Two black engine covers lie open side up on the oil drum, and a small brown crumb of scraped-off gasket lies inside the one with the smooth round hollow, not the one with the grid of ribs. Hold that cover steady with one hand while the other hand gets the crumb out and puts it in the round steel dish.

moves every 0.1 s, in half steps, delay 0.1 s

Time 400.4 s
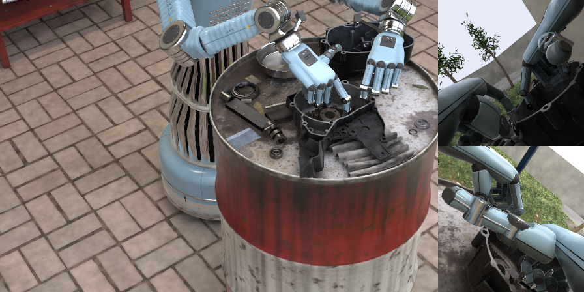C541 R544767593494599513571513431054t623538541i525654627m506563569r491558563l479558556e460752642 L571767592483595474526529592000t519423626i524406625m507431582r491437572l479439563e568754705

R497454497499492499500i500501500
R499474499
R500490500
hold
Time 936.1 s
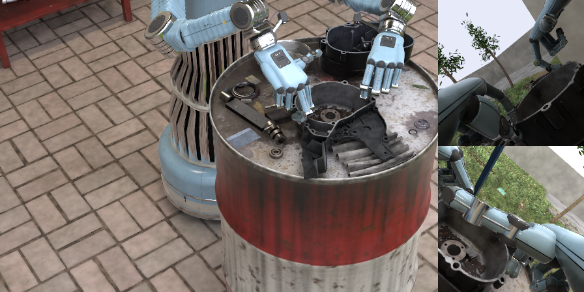C541 R526763579494599511558513420049t623538541i517602627m505604628r491559563l480558556e451747641 L571767592483595474526529592000t519423626i524406625m507431582r491437572l479439563e568754705

hold
hold
hold
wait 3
Ri500501500
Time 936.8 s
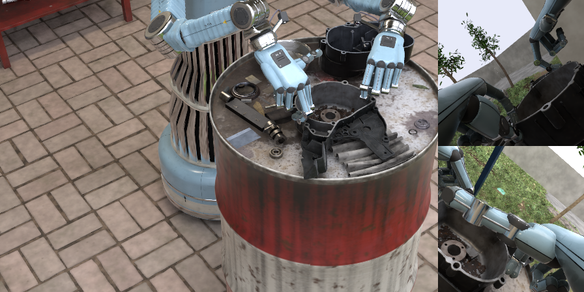C541 R527763580494599511558513420049t623538541i517602627m505604628r491559563l480558556e451747641 L572767592483595474526529592000t519423626i524406625m507431582r491437572l479439563e568754705

hold
hold
hold
hold
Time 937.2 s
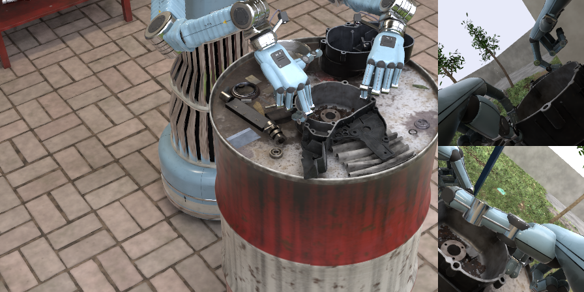C541 R527763580494599511558513420049t623538541i518602627m505604628r491559563l480558556e451747641 L572767592483595474526529592000t519423626i524406625m507431582r491437572l479439563e568754705

Ri499500500
R506500503i500501500
hold
Ri500501500
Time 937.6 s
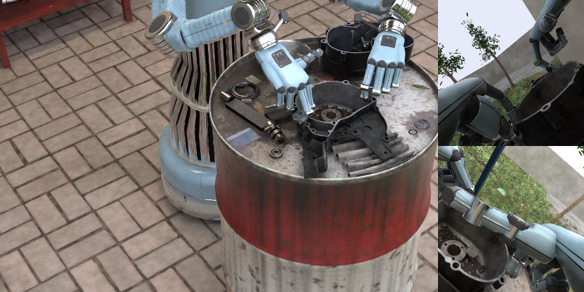C541 R527763580494599511558513420048t623538541i518601627m505604628r491559563l480558556e451747641 L572767593483595474526529592000t519423627i524407625m507431582r491437572l479439563e568754705

L497498500
hold
hold
hold
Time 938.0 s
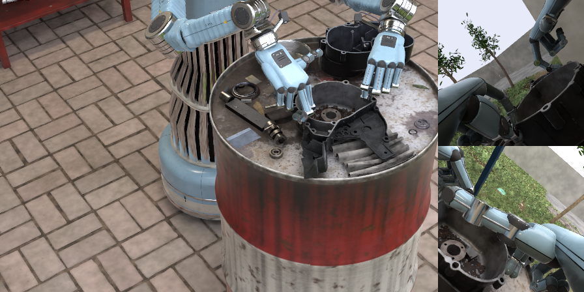C541 R527763580494599511558513420048t623538541i518601627m505604628r491559563l480558556e451747641 L572767593483595474526529592000t519423627i524407625m507431582r491437572l479439563e568753705

R500500500
R496500498
R492500494
R490498492
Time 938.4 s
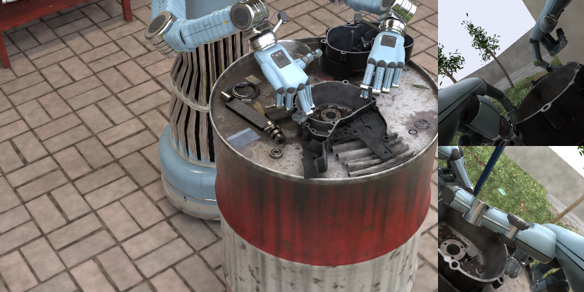C541 R526763579494599511559513420048t623538541i518601627m505604628r491559563l480558556e451748641 L572766593483595474526529592000t519423627i524407625m507431582r491437572l479439563e568753705

R493498495
hold
R497500500
R499500501
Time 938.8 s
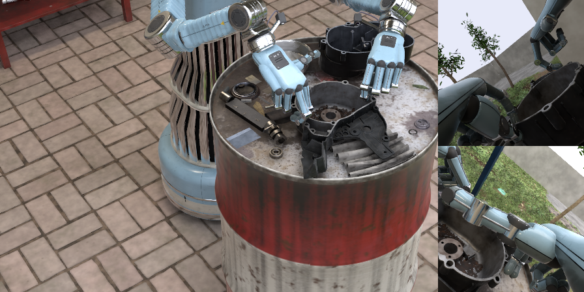C541 R525763578494599511559513420048t623538541i518601627m505604628r491559563l480558556e451747641 L572766592483595474526529592000t519423627i524407625m507431582r491437572l479439563e568753705

hold
hold
R496478504508500506500m502499500l501500500
R491456514516500512500
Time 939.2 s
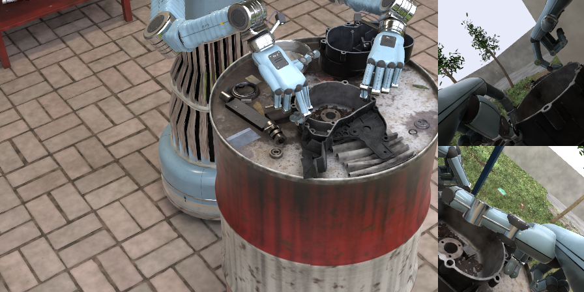C541 R525762579492599514558516420048t623538541i518601627m505604628r491559563l480558556e452746641 L572766592483595475526529592000t519423627i524407625m507431582r491437572l479439563e568753705

R487452530521500514500
R484462542521500514500i499501500
R484470539516498512500
R489478529512498511500i499501500 L499500501
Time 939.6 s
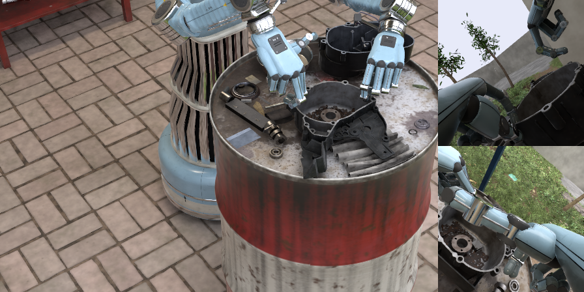C541 R521753587483595527557532424048t623538541i519600627m506604628r491559563l479558556e457736642 L572766592483595474526529592000t519423627i524407625m507431582r491437572l479439563e568753705

R493488517508500506500
hold
hold
hold
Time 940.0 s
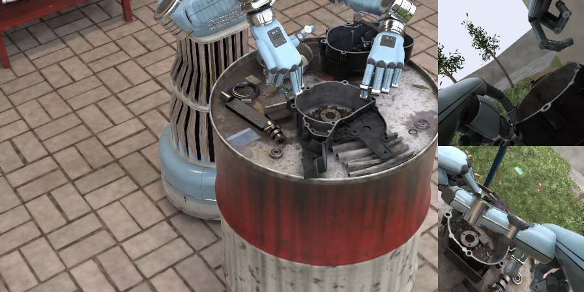C541 R520751589480593531556536425048t623538541i519600627m506604628r491559563l479558556e458734642 L572767593483595474526529592000t519423627i524407625m507431582r491437572l479439563e568754705

Rm501508499
Rm500511502
Rm500512503
Rm500512502
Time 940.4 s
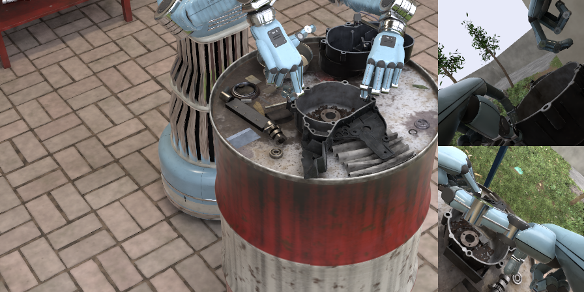C541 R520751589480593531556536425053t623538541i518601627m506614630r491559563l479558556e459734642 L572767593483595474526529592000t519423627i524407625m507431582r491437572l479439563e568754705

Rm500513501
Rm500513501
Rm500513500
Rm500513500
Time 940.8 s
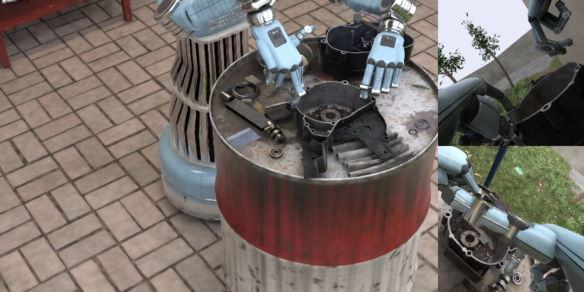C541 R520751589480593531556536425061t623538541i518601627m506630631r491559563l479558556e459734642 L572767593483595474526529592000t519423627i524407625m507431582r491437572l479439563e568754705

Rm500513499
Rm500513499
Rm500513498l501500501
Rm500512497
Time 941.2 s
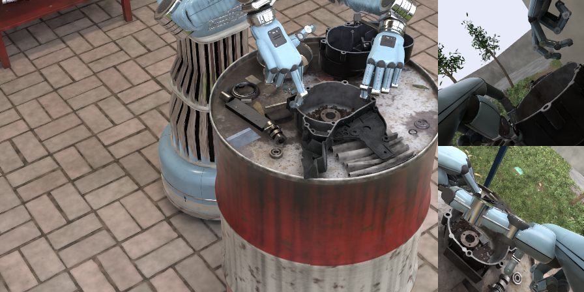C541 R520751589480593531556536425071t623538541i518601627m506649630r491559563l480558556e459734642 L572767593483595474526529592000t519423627i524407625m507431582r491437572l479439563e568754705

Rm500509497
hold
Rl501500500
hold
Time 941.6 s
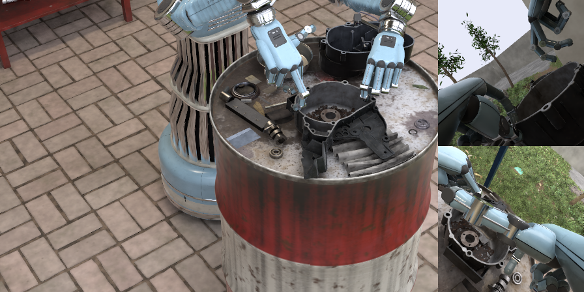C541 R520751589480593531556536425074t623538541i518601627m506655627r491559563l479558556e459734642 L572767593483595474526529592000t519423627i524407625m507431582r491437572l479439563e568754705

hold
R498510504501500501500
R498520507
R498524504501500501500
R498524504
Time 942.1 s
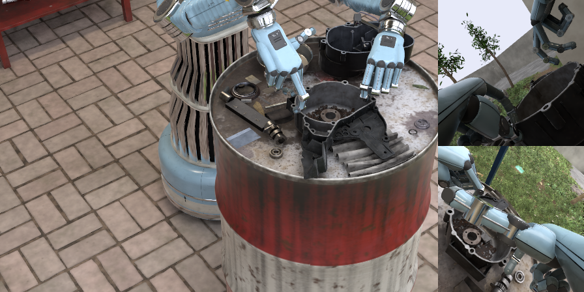C541 R520755590479593531555537426074t623538541i518601627m506655627r491559563l479558556e457737642 L572767593483595474526529592000t519423627i524407625m507431582r491437572l479439563e568754705

R500514506
R503504506 L500500500
R504498504
R506498503
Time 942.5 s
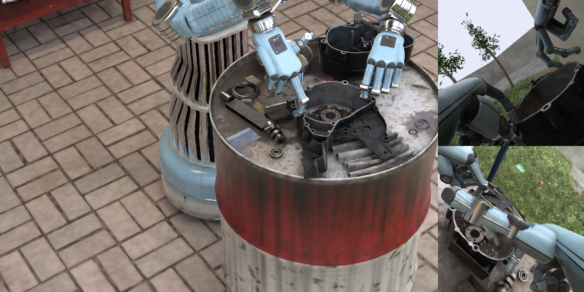C541 R521757591479593531555538426074t623538541i518601627m506655627r491559563l479558556e457738642 L572767592483595474526529592000t519423627i524407625m507431582r491437572l479439563e568754705

R506500503
R505500506
R505500506
R504498504m501500500
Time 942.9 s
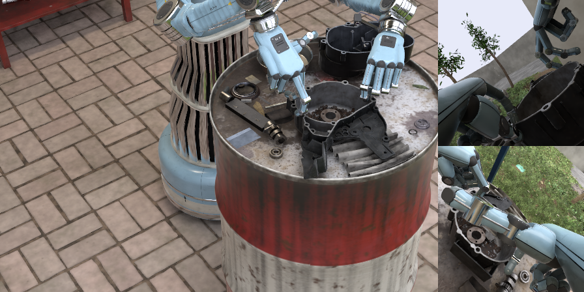C541 R522757591479593531555538425074t623538541i518601627m505655627r491559563l479558556e458738642 L572767592483595474526529592000t519423627i524407625m507431582r491437572l479439563e568754705

R504498504m502500501
Rm504500501
hold
Rm505499500
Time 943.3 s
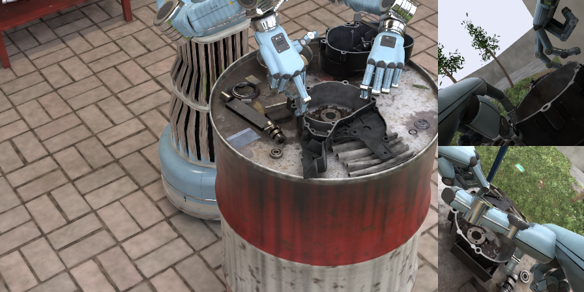C541 R522757591479593531554538425074t623538541i518601627m507656628r491559563l479558556e458738642 L572767592483595474526529592000t519423627i524407625m507431582r491437572l479439563e568754705

R503500503
L497498500
Rm502499499
Rm500499499
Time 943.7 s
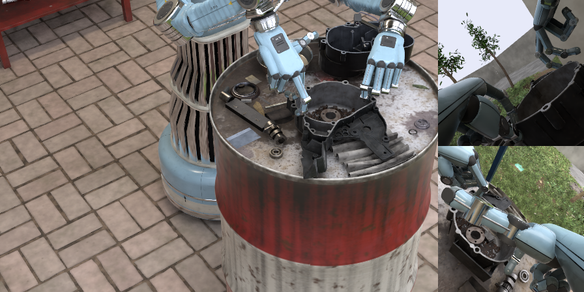C541 R521757591479593531554538425074t623538541i518601627m508655627r491559563l479558556e458738642 L572767592483595475526529592000t519423627i524407625m507431582r491437572l479439563e568754705

Rm499500499
R499498501m498501500
R493498498m498501500
R489498494m499501501 L499500501
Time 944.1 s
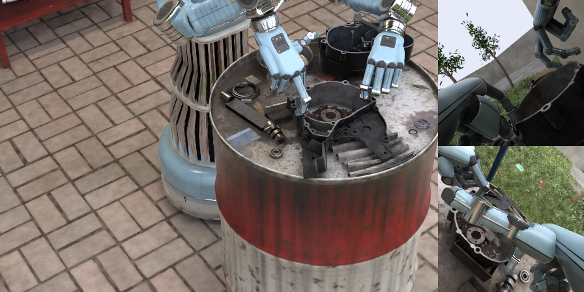C541 R521757591479593531555538425074t623538541i518601627m506655627r491559563l479558556e457738642 L572767592483595474526529592000t519423627i524407625m507431582r491437572l479439563e568754705

R488500492
Rm501500501
L500498500
hold
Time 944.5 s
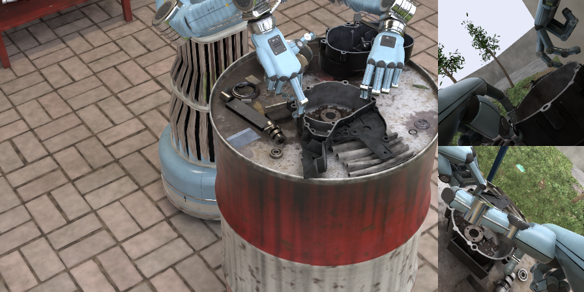C541 R520757590479593532555538426074t623538541i518601627m506656628r491559563l479558556e457738642 L572767592483595474526529592000t519423627i524407625m507431582r491437572l479439563e568753705

hold
hold
R503498503
R504498504
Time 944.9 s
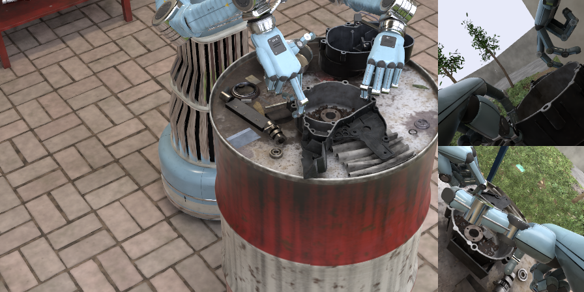C541 R520757590479593532555538426074t623538541i518601627m506656628r491559563l479558556e457738642 L572766592483595474526529592000t519423627i524407625m507431582r491437572l479439563e568753705

R505498506
R505500506
R507500505
R507500505 L499500501
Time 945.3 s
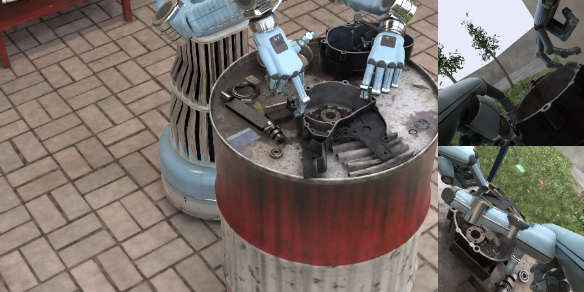C541 R521757591479593531555538426074t623538541i518601627m506656628r491559563l479558556e457738642 L572767592483595474526529592000t519423627i524407625m507431582r491437572l479439563e568753705

hold
Rm501499499
R500498503m502499499
Rm502499498
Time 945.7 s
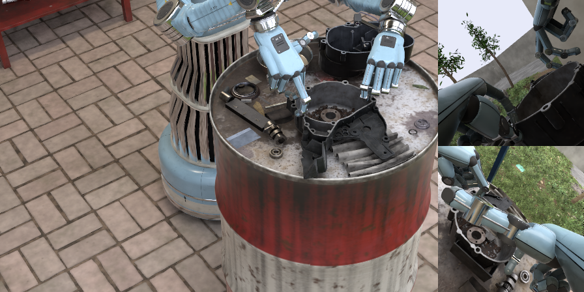C541 R522757591479593532555538425074t623538541i518601627m506655627r491559563l479558556e458738642 L572767592483595474526529592000t519423627i524407625m507431582r491437572l479439563e568754705

Rm503499499
Rm503499500
Rm502500501
Rm501500503
hold
Rm500499503
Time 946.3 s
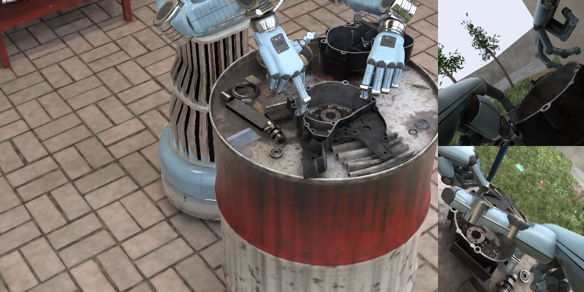C541 R521757591479593531555538425074t623538541i518601627m507656628r491559563l479558556e458738642 L572767592483595474526529592000t519423627i524407625m507431582r491437572l479439563e568754705

Rm499499501
Rm499498500
Rm499499498
Rm501501496
Rm502502496
Rm503502496
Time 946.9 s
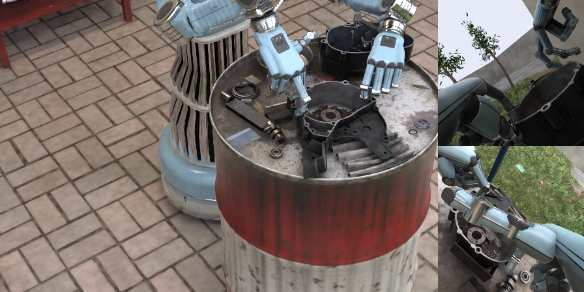C541 R522757591479593532555538425074t623538541i518601627m506655626r491559563l479558556e458738642 L572767592483595474526529592000t519423627i524407625m507431582r491437572l479439563e568754705

Rm504502499
R501498501m504501501
Rm503497504
Rm502496505
Rm500496505
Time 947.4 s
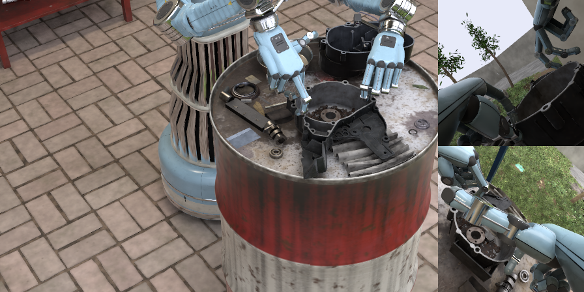C541 R521757591479593531555537425074t623538541i518601627m508655627r491559563l479558556e458738642 L572767592483595474526529592000t519423627i524407625m507431582r491437572l479439563e568754705

Rm499496504
Rm498500501
Rm498502498
Rm499505495
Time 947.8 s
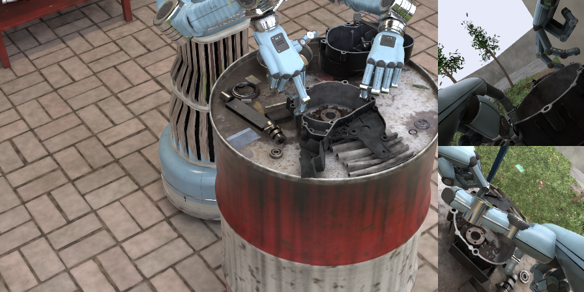C541 R522757591479593531555538425073t623538541i518601627m505653629r491559563l479558556e458738642 L571766592483595474526529592000t519423626i524406625m507431582r491437572l479439563e568754705

Rm500504495
Rm502504495
Rm504503496
Rm505502499 L500498500
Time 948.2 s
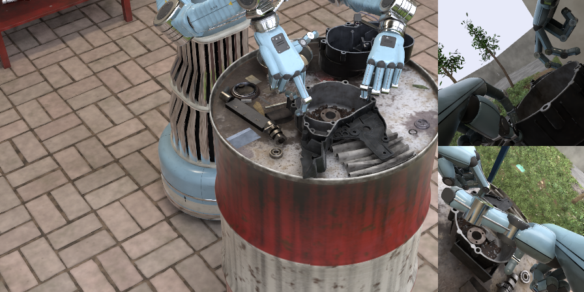C541 R522757591479593532555538426075t623538541i518601627m506657624r491559563l479558556e458738642 L572767593483595475526529592000t519423626i524407625m507431582r491437572l479439563e568754705

Rm505500503
Rm504496505
Rm502496505
Rm499495505
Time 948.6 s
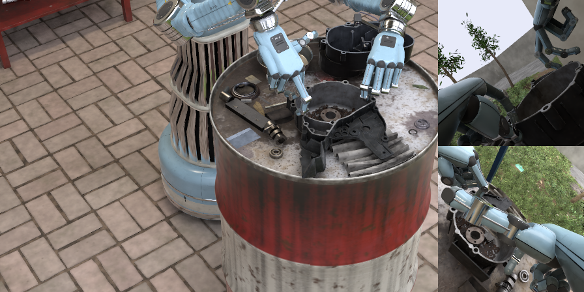C541 R521757591479593531555537425074t623538541i518601627m509655628r491559563l479558556e458738642 L572766592483595474526529592000t519423626i524407625m507431582r491437572l479439563e568753705

Rm497497504 L499500501
Rm495499501
Rm495502497
Rm497504495
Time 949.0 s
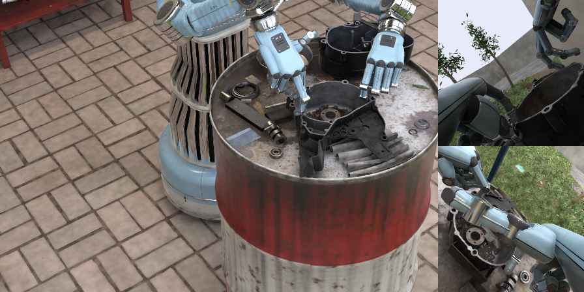C541 R522757591479593531555538425073t623538541i518601627m504653630r491559563l479558556e458738642 L572766592483595474526529592000t519423626i524406625m507431582r491437572l479439563e568754705

Rm501504495 L500500500
Rm503502498
Rt500499499m501500500
R496500498m501500501
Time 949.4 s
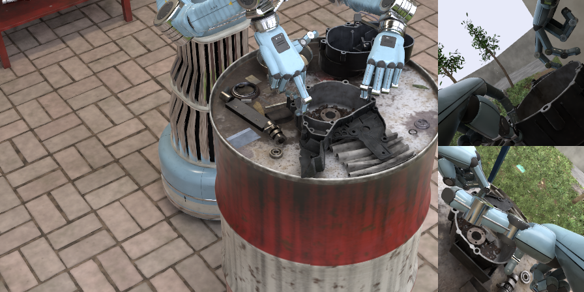C541 R522757591479593532555538426075t623538541i518601627m505656626r491559563l479558556e458738642 L572767592483595475526529592000t519423626i524406625m507431582r491437572l479439563e568754705

R493500495
R489498494m501500500
R489498494
hold
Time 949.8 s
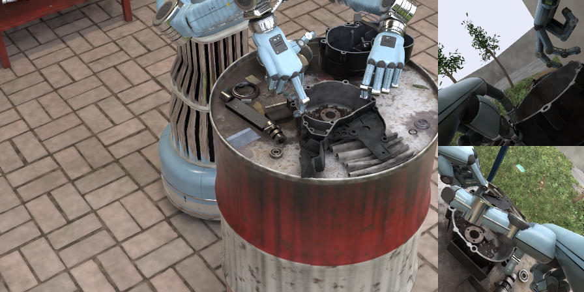C541 R520757590479593532555538426075t623537540i518601627m505656626r491559563l479558556e457738642 L572767592483595474526529592000t519423626i524406625m507431582r491437572l479439563e568753705

hold
hold
R510474502499500499500t500501500
R527454503496502498500
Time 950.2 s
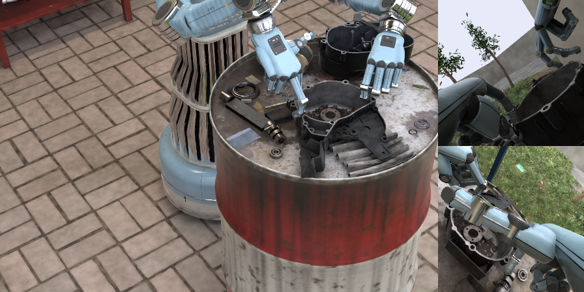C541 R521755590480593531555537426075t623537540i518601627m505656626r491559563l479558556e458737642 L572767592483595475526529592000t519423627i524407625m507431582r491437572l479439563e568754705

R552468513494504497500
R574494519494504497500
R582506523495504497500
R580506523493504495500e543494509
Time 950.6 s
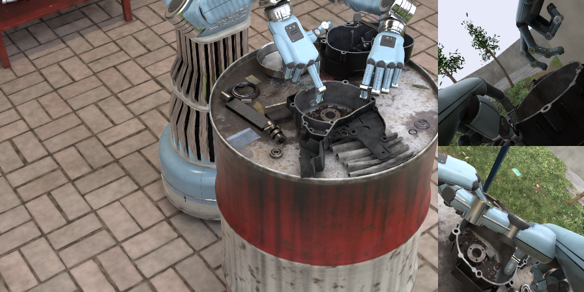C541 R535752593482594529554533423074t623538540i518601627m505656626r491559563l479558556e468734644 L572767592483595474526529592000t519423627i524407625m507431582r491437572l479439563e568754705

R564506520494504497500e536496510
R549504515496504498500
R526502508
hold
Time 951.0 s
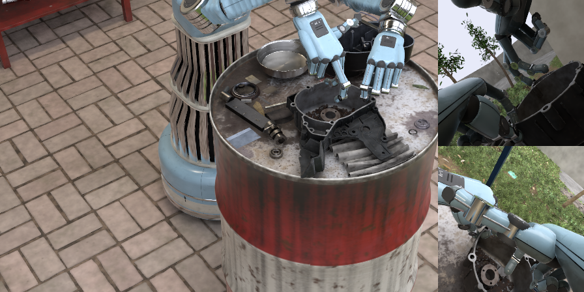C541 R546753596484595526552531420074t623538540i518601627m505656626r491559563l479558556e475733646 L572767592483595474526529592000t519423626i524406625m507431582r491437572l479439563e568754705

hold
R500498500499500499500
hold
Ri502509500m501492501
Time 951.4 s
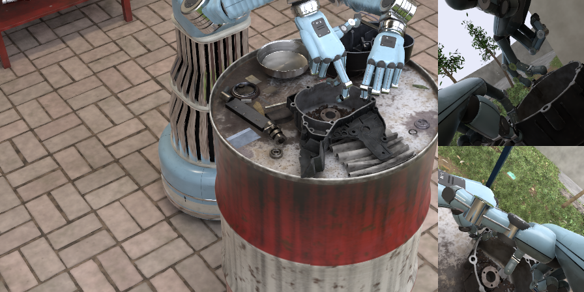C541 R546753596485595526552530420074t623538540i518601627m505656626r491559563l479558556e475733646 L572767592483595474526529592000t519423626i524406625m507431582r491437572l479439563e568754705

Ri502512502m501487503
Ri502512502m501487503
Ri503512501m500487502
Ri504510500m500487501
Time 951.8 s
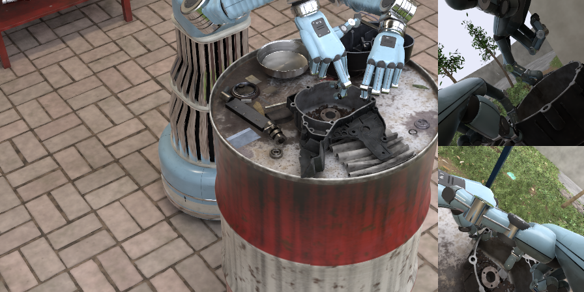C541 R546753596485595526552530420074t623538540i520615629m506641629r491559563l479558556e475733646 L572767592483595474526529592000t519423626i524406625m507431582r491437572l479439563e568754705

Ri504509499m500490500
Ri503509499m500493499
Ri502506499m500495498
Rm500496498
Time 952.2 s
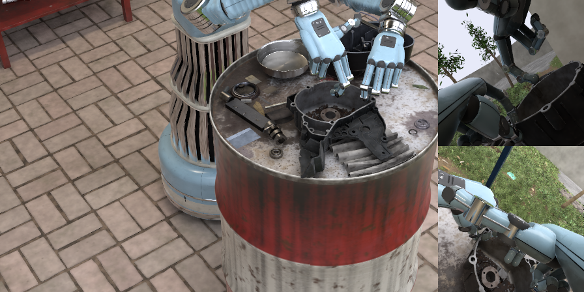C541 R546753596485595526552530420074t623538540i525627628m506629628r491559563l479558556e475733646 L572767592483595474526529592000t519423626i524406625m507431582r491437572l479439563e568754705

hold
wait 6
R500496503t491493530i491500500m499455478r500505509l501503507
R500492503t470490559m501441454
Rt442491573
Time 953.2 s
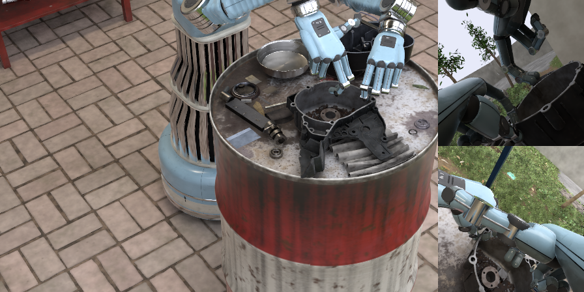C541 R546752596485595526552530420064t620534556i520628628m506601618r491561567l479559560e475733646 L572767592483595474526529592000t519423626i524406625m507431582r491437572l479439563e568754705

Rt416500559
R500498500t420507531l501500500
Rt447518511
hold
